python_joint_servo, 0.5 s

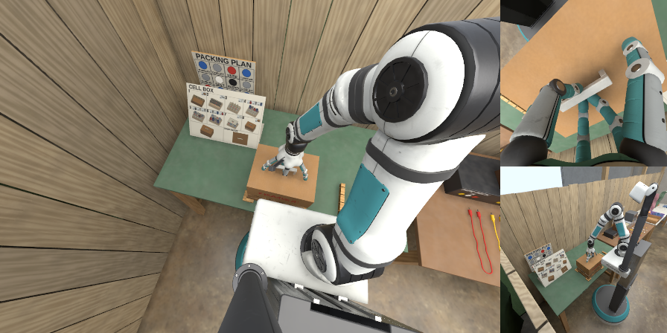R joints -23 17 139 1 24 22, 372 136 230, -1 1 -100, 100 -1 -1, 12, tips 0 -15 146, 89 -29 145, 8 11 146, -8 11 146, -89 -29 145. Torso joints 861. Base. Camera 1 202 965, 42 10 -90, 24 -97 0
arm.servo_j([-0.402, 0.291, 2.429, 0.024, 0.423, 0.390])
arm.gripper.move(0.012)
arm.move_thumb(0.000, -0.015, 0.146)
arm.move_index(0.089, -0.029, 0.145)
arm.move_middle(0.008, 0.011, 0.146)
arm.move_ring(-0.008, 0.011, 0.146)
arm.move_little(-0.089, -0.029, 0.145)
torso.move(0.861)
base.move(0.000, 0.000, 0.000)

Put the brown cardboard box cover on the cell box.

arm.servo_j([-0.404, 0.332, 2.424, 0.026, 0.387, 0.390])
arm.gripper.move(0.000)
arm.move_thumb(0.000, 0.004, 0.134)
arm.move_middle(0.007, -0.003, 0.139)
arm.move_ring(-0.007, -0.003, 0.139)
